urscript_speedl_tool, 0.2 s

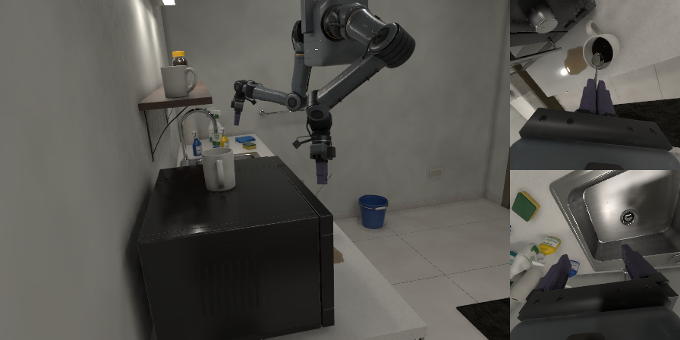R -138 346 2118, -23 96 17, 2 18 -98, 94. L 199 416 1144, -6 93 -37, 49 35 80, 7. Base. Camera 1509, -2 30 95, 100 8 0

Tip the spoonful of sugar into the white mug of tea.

speedl(in_tool([0.000, 0.000, 0.000, 0.00, 0.00, 0.00]), a=5) # right
rq_move(0) # right
speedl(in_tool([-0.001, 0.000, -0.007, -0.04, 0.03, -0.06]), a=5) # left
rq_move(255) # left
set_base([0.000, 0.000, 0.00])
